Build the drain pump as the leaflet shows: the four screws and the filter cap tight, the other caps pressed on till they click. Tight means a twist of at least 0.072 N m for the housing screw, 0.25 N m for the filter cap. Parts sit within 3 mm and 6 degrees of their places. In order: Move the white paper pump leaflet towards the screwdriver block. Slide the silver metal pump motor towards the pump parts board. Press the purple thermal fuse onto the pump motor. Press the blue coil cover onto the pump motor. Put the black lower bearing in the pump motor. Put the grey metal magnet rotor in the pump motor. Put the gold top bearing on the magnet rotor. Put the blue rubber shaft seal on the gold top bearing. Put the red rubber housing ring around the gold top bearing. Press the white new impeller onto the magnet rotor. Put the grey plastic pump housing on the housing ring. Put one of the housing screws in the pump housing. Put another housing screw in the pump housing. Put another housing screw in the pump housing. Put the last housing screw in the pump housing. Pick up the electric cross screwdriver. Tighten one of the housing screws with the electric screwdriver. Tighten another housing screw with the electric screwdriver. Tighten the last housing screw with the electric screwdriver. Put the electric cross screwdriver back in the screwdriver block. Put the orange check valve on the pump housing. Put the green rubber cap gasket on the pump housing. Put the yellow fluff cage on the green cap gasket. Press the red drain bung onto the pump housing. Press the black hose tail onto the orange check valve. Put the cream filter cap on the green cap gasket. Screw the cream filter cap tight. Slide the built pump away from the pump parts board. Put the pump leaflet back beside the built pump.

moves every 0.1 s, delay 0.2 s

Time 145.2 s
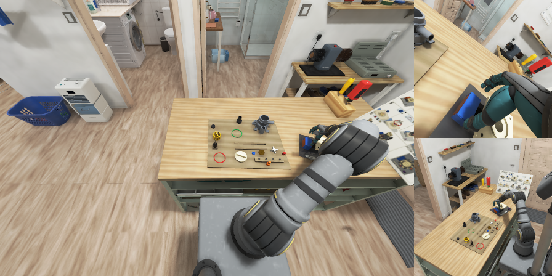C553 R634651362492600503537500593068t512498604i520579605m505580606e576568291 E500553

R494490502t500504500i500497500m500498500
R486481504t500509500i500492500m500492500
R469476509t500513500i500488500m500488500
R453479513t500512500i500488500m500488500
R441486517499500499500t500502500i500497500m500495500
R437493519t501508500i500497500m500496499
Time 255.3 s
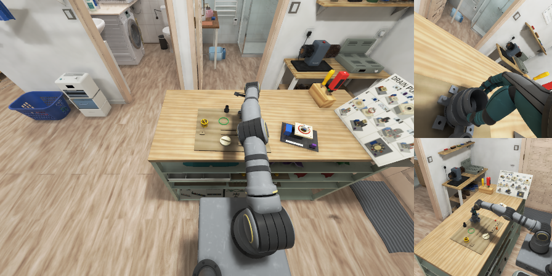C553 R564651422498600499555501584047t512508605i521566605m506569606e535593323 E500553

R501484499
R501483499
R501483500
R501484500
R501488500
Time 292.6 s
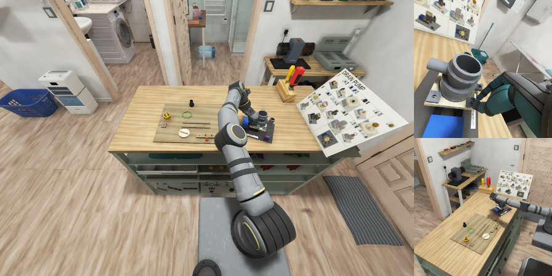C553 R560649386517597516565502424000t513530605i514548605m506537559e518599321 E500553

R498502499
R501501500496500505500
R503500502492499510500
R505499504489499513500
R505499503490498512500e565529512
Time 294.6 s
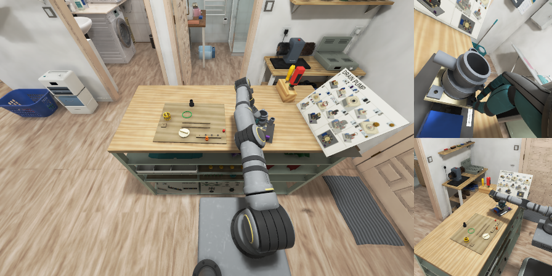C553 R560649387502600505566502425000t513530605i514548605m506537559e536605325 E500553

R502500503501500498500
hold
hold
hold
hold
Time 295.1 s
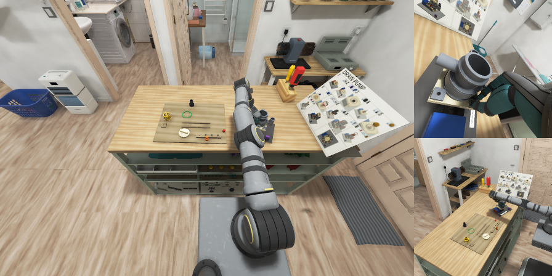C553 R561650388505600507566502425000t513530605i514548605m506537559e535605325 E500553

hold
R500498499501500500500
R499496498501500499500
R496496495
R492497492501500498500
R490499490
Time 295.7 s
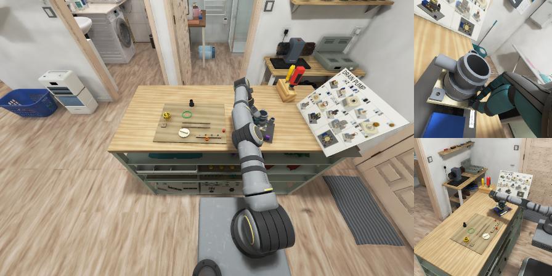C553 R561649387506600508566502425000t513530605i514548605m506537559e533602325 E500553

R489501488502500499500
R493505491501500499500
R496508494
R499511498
R500511499
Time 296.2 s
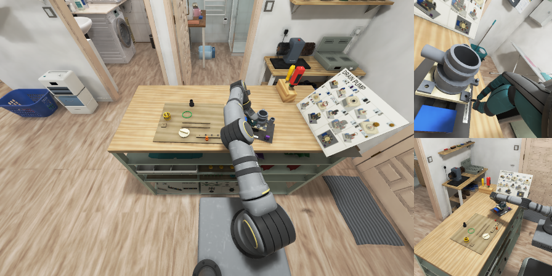C553 R557650383507599510566502425000t513530605i514548605m506537559e523594321 E500553

R500507500t500504499
R500503500
hold
hold
R502499501
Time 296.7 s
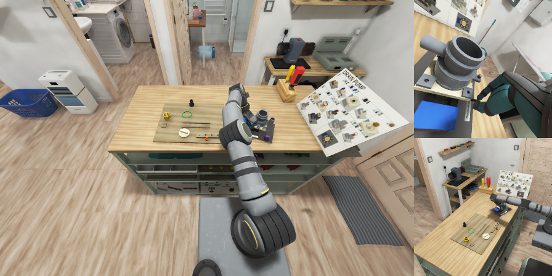C553 R556653383508599509566502425000t513530605i514548605m506537559e521595321 E500553

R502498501
R503497502
R503497502
R503497502
R502497501
R502497501
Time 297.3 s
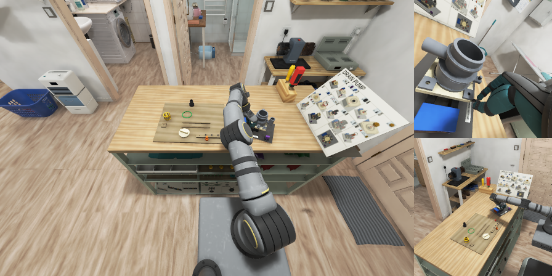C553 R557652384508599509566502425000t513530604i514548605m506537559e523595322 E500553

R502496501
R502497501
R502497501
R502498501
hold
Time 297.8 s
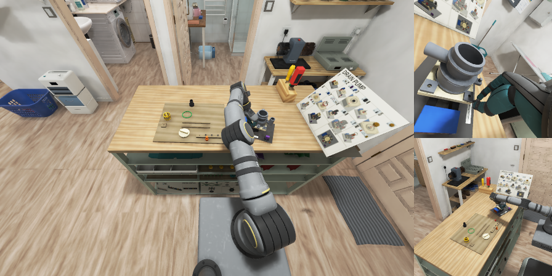C553 R558651384508599509566502425000t513530604i514548605m506537559e524595322 E500553

R500498500
R499496499
R500492499
R501490499
hold
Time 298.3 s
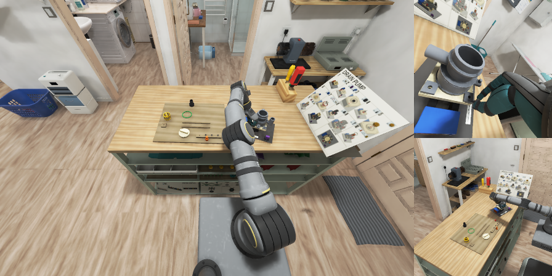C553 R558650384508599509566502425000t513530604i514548605m506537559e524595322 E500553

R501496500
hold
hold
hold
hold
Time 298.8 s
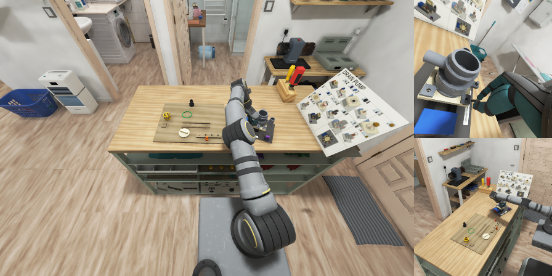C553 R558648384508599509566502425000t513530604i514548605m506537559e524594322 E500553

hold
R500500499
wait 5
R502500499 B501501500
R503500498 B502502500
R503500497 B503503500
R504499496 B503504500
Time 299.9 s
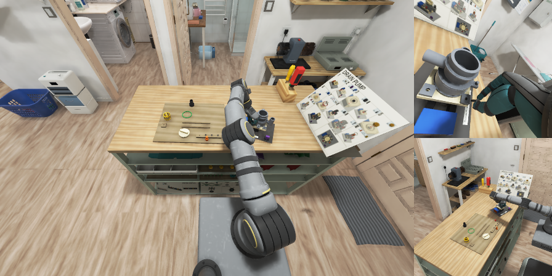C553 R558648384508599509566502425000t513530604i514548605m506537559e524594322 E500553

R505499495 B504504500
R506499495 B505505500
R508500494 B505506500
R508500493 B506507500
R509499492 B507507500
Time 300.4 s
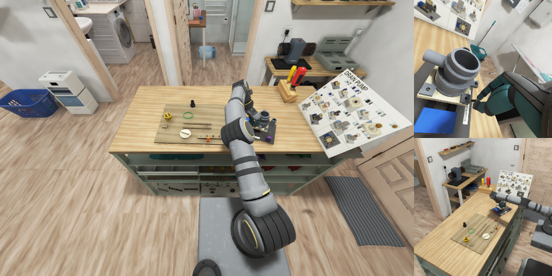C553 R560648382508599509566502425000t513530604i514548605m506537559e522592321 E500553

R509499492 B507508500
R510500492 B507509500
R511499490 B508509500
R512500490 B509510500
R513500489 B509510500
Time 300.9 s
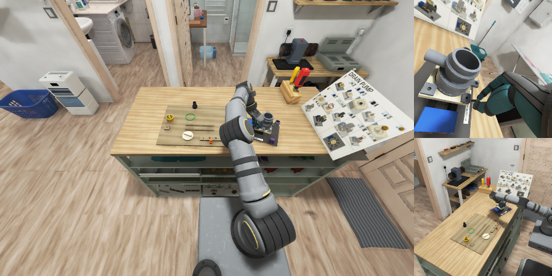C553 R563648379508599509566502425000t513530604i514548605m506537559e520588319 E500553

R513499489 B510511499
R514499488 B510511499
R514499488 B510512500
R514500487 B511512500
R514500487 B511512500
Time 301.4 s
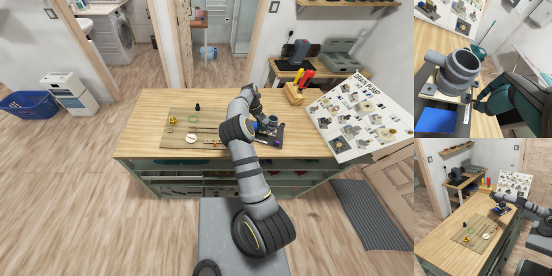C553 R568648375508599510566502425000t513530604i514548605m506537559e520584317 E500553

R515500487 B511512500
R516499486 B511513500
R516499486 B512513500
R515500487 B512513500
R515500487 B512513500
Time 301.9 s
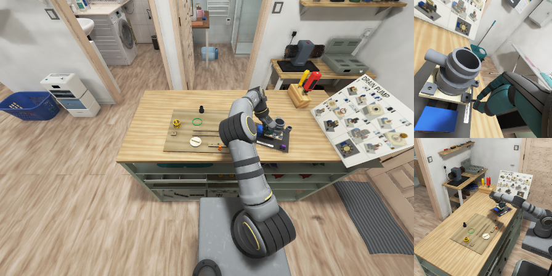C553 R575648368507599510566502425000t513530604i514548605m506537559e520580315 E500553

R515500486 B511513500
R516500486 B511513500
R516499486 B512513500
R516499487 B512513500
R515500488 B511512499
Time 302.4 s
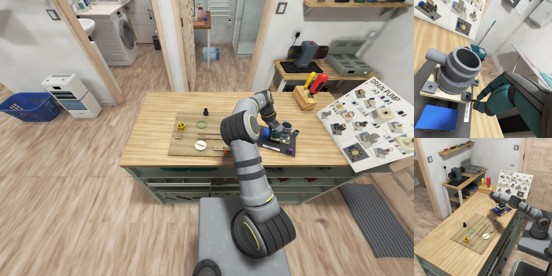C553 R582648362508599509566502425000t513530604i514548605m506537559e521577313 E500553

R514500487 B510512499
R514500487 B510512500
R514499488 B510511500
R514499489 B510511500
R514500489 B510511500
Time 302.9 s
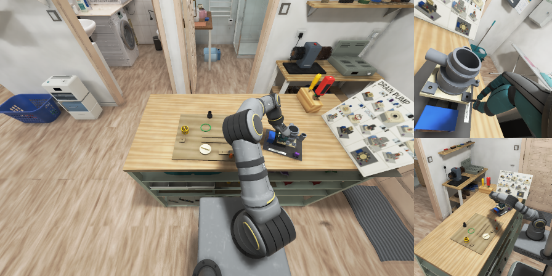C553 R589648357508599509566502425000t513530604i514548605m506537559e522575312 E500553

R512500489 B509510500
R511500490 B508509500
R511499490 B508509500
R510500491 B508508500
R509500492 B507508500
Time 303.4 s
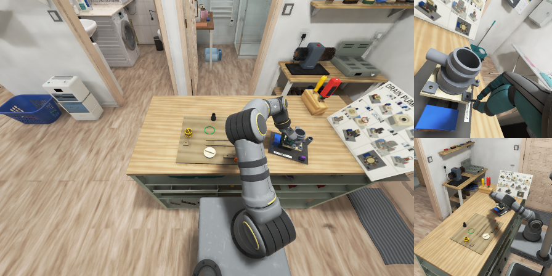C553 R594648352508599509566502425000t513530604i514548605m506537559e524573311 E500553

R509500493 B506507500
R508499493 B505506500
R507499494 B505505500
R507500495 B504505500
R505500496 B503504500
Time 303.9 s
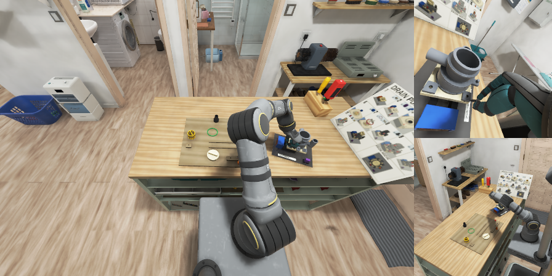C553 R598648348508599509566502425000t513530604i514548605m506537559e525572310 E500553

R504500497 B503503500
R503500497
R502500499 B501501500
hold
hold
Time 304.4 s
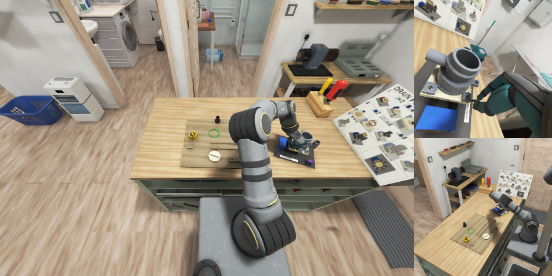C553 R600648347508599509566502425000t513530604i514548605m506537559e526571310 E500553

R501500500
hold
hold
hold
R501499501498502502500
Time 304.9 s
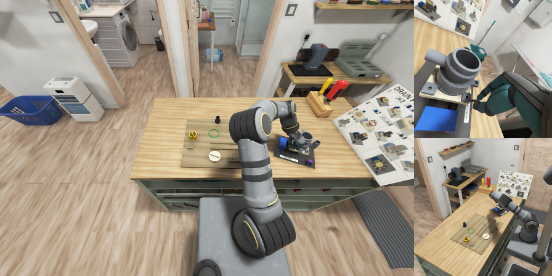C553 R601648346508599509566502425000t513530604i514548605m506537559e526571310 E500553

R502499502496505504500
R504499503493509506500
R506499504492511508500
R506499505491513509500
R506499505490513510500
R506500505490513509500
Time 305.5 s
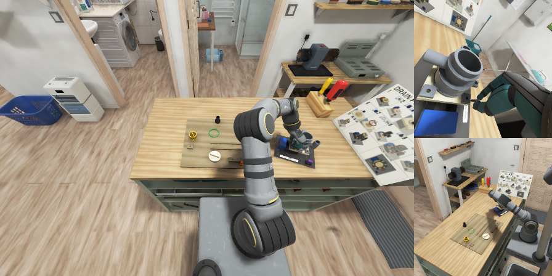C553 R601647347502600502559500420000t513530604i514548605m506537559e531575314 E500553

R506501505491511509500
R505502504493509507500
R504502503495507506500
R502501501
hold
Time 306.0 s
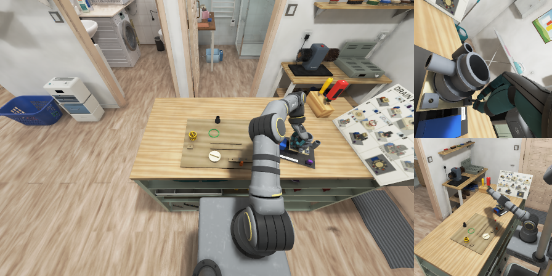C553 R603647349489599489545495411000t513530604i514548605m506537559e545586320 E500553

hold
hold
hold
R501501500
hold
R501502501
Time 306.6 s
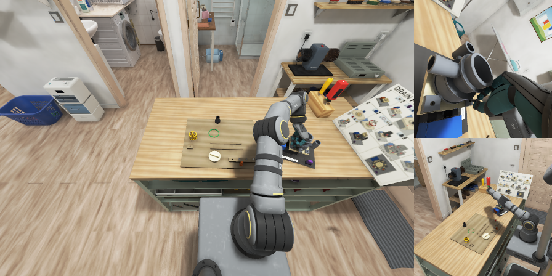C553 R603648349485598487541494409000t513530604i514548605m506537559e548589321 E500553

R500502501
hold
R500501500
hold
hold
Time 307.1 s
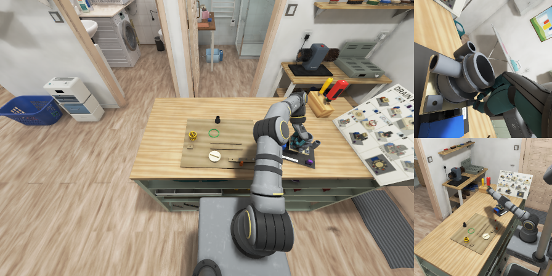C553 R604649349485598487541494409000t513530604i514548605m506537559e548590321 E500553

R500501500
R500502500
hold
R500502500
hold
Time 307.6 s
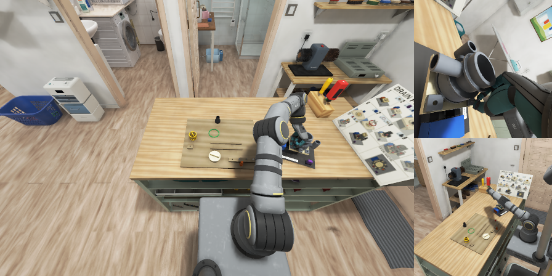C553 R604649349485598487541494409000t512530604i514548605m506537559e548590321 E500553

hold
hold
R501500500500500499500
R501500500501500498500
R502500500501500496500
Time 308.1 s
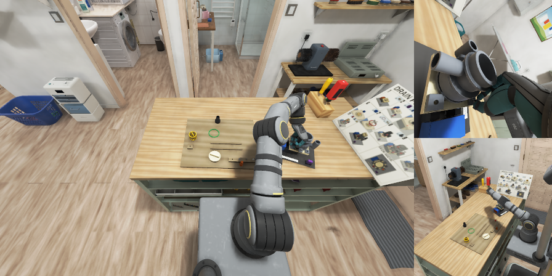C553 R604650349485598487541494409000t512530604i514548605m506537559e548590321 E500553

R502500500502500496500t502503499
R502500500502500496500
R501499500502500496500
R501499500
R501500501501500498500
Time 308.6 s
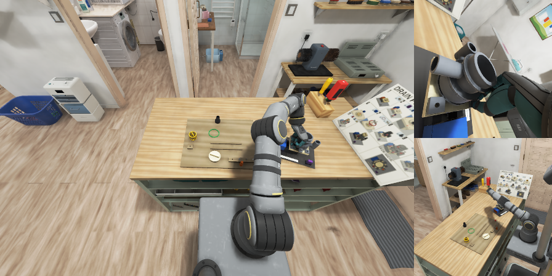C553 R604650349490599489541494409000t514530604i514548605m506537559e546589321 E500553

hold
hold
hold
Rt500502500i500498500
Rt500501500i500499500
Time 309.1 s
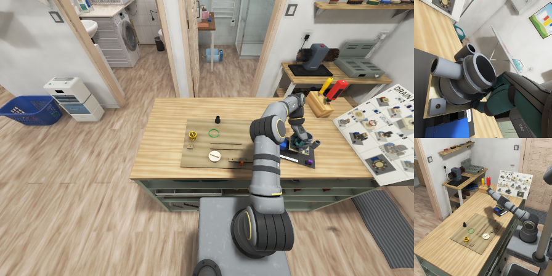C553 R605650350492599490540494409000t514530604i514548605m506537559e545588321 E500553

Rt500499500i500500499
Rt500499500i500501500
Rt500498500i500502500
Rt500498500i500502500
Ri500502500m500500501
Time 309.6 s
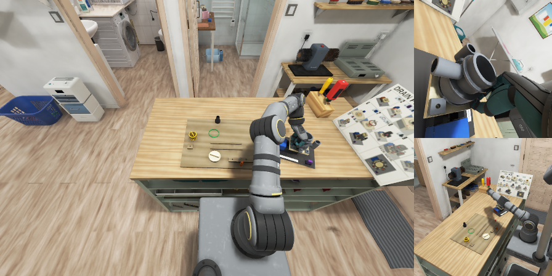C553 R605650350492599490540494409002t514529605i514549605m506537559e545588321 E500553

Rt500498500
R500499499i499501500m500500502
R500494499t499499500i499501500
R499489499500500499500
R498485499501500496500m500500501
R497483499503500492500
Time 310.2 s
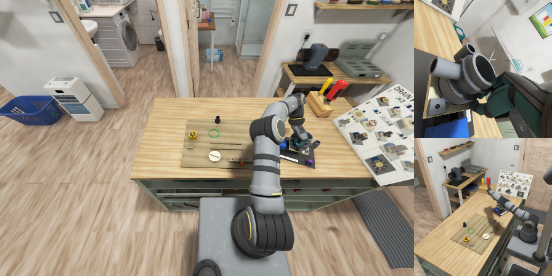C553 R605649349492599490540494409006t513526605i513552605m506537561e545588321 E500553

R496483498504500490500
R496485498504500491500
R497490499503500494500
hold
hold
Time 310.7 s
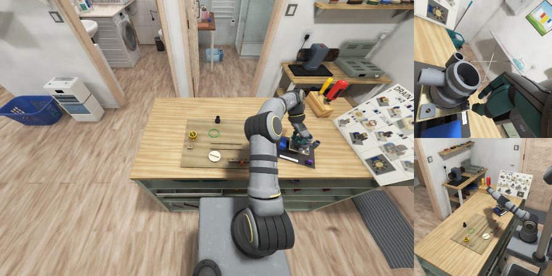C553 R604643349502600494540494408006t513526605i513552605m506537562e539582319 E500553

hold
R491501498499496500500
R481502497498491501500
R470504496497485502500
R465505495496482503500
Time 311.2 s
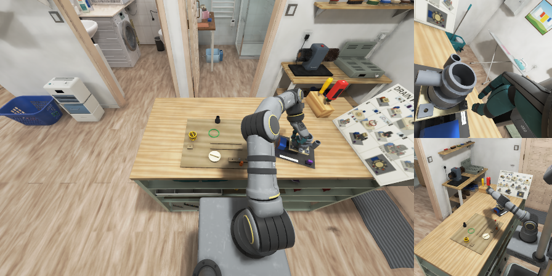C553 R603642349505600496541494409006t513526605i513552605m506537562e536581318 E500553

R461505494496480503500
R459504494496480503500
R459504494496479503500
R459504494495479503500
R460504493495479503500
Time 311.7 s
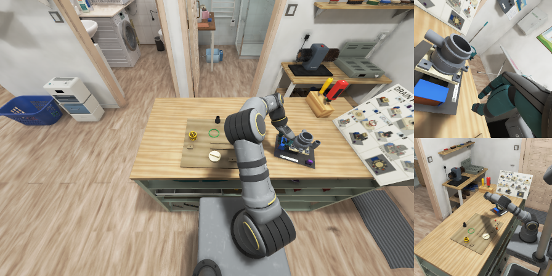C553 R586644346503600491566491425006t513526605i513552605m506537562e523573311 E500553

R460505493496479503500
R460505493496480503500
R460505494496480503500
R463505495495479503500
R466505495495479503500
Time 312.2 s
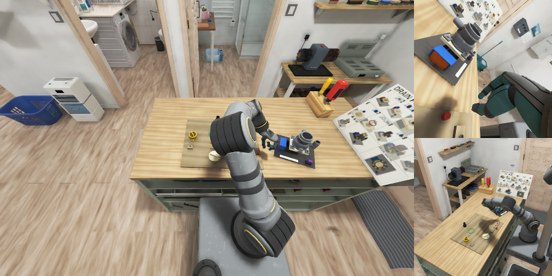C553 R569646343503599486585491449006t513526605i513552605m506537562e513566299 E500553

R470505496496479503500
R474504497496479503500
R478504497496479503500
R479505497496481503500
R475507496497486502500
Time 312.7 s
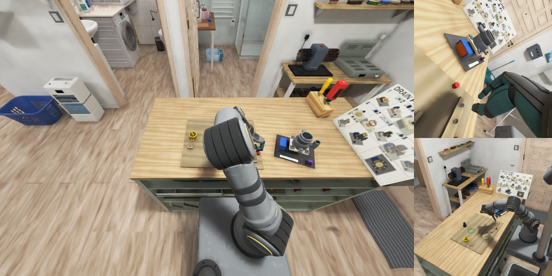C553 R553648340504598480598492483006t513526605i513552605m506537562e509561290 E500553

R471510496
R472514496499497501500
R478516497
R488511498
hold
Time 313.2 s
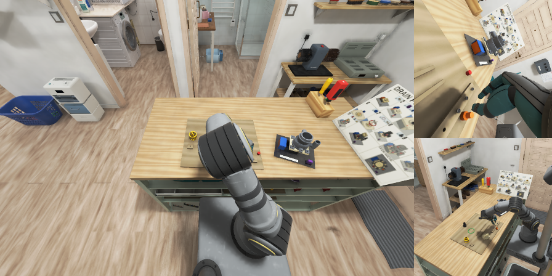C553 R542652338506597478600494499006t513526605i513552605m506537562e507560285 E500553

R500501500
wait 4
R501499501
hold
hold
hold
R501507501
R501515501
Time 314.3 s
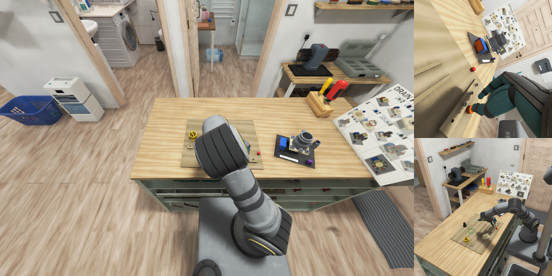C553 R540654338505597478600494499006t513526605i513552605m506537562e506561286 E500553

R500519500
R500518500
R500515499
R500512500
R500508500
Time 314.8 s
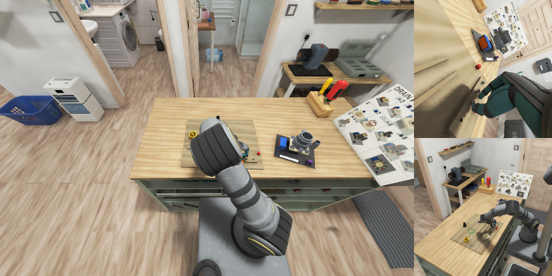C553 R540661338505597478600494499006t513526605i513552605m506537562e503564288 E500553

hold
hold
Rt501499500
hold
Rt502498500
R501503499
R502503499t502498501
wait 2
Rt502498501
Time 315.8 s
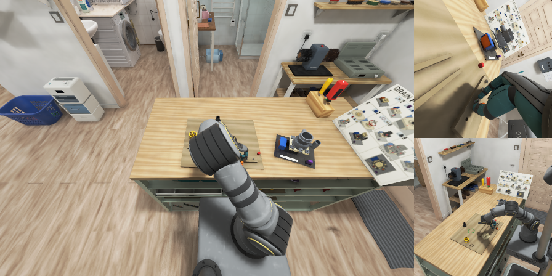C553 R539663338505597478600495499006t512527604i513552605m506537562e502566290 E500553

R501501499
hold
Rt502498501
hold
hold
R501503501
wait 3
Rt501503500i500497500
Rt501505500i501495500
R501503500t501506500
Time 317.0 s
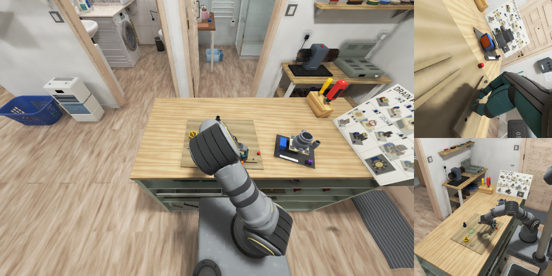C553 R540663338505597478600495499006t512526605i513552605m506537562e502565290 E500553

Rt501506500i501495500
Rt501507499i500495500
Rt501506499i500499500
R502503499500500499500t502506498i501497498m500500499
Ri501497498m500500498
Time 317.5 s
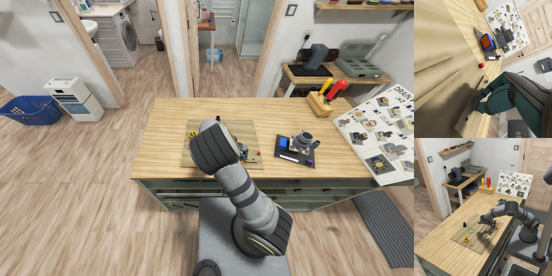C553 R539663338505597478600495499001t511529606i514547606m506537562e503565290 E500553

hold
Rm500500498
hold
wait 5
R502501500
hold
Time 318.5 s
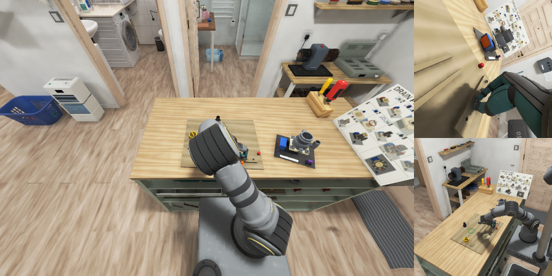C553 R539663338505597478600495499000t511530605i514547605m506537559e502566290 E500553

R502500500
hold
R502498500
R501496500
R501493500
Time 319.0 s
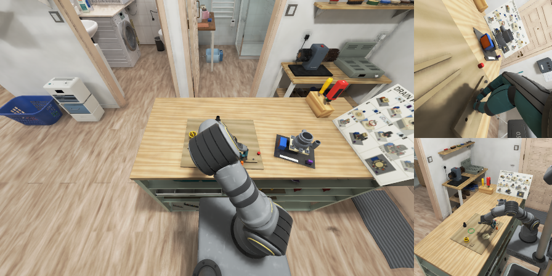C553 R540663338505597478600494499000t512530605i514547605m506537559e502566290 E500553

R500491500
R501488500
R501485500
R502483500
R501483500
